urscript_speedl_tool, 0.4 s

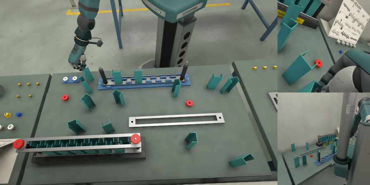R -321 646 530, -1 100 1, -72 0 -69, 0, tips 15 41 125, 16 54 126, 7 43 70. Base. Camera 773, -4 86 50, 100 4 0

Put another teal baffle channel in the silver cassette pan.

speedl(in_tool([-0.002, -0.002, -0.204, -0.01, 0.00, 0.00]), a=5)
rq_move(255)
set_thumb([0.000, 0.000, 0.000])
set_index([0.000, 0.000, 0.000])
set_middle([0.000, 0.000, 0.000])
set_base([0.000, 0.000, 0.000])
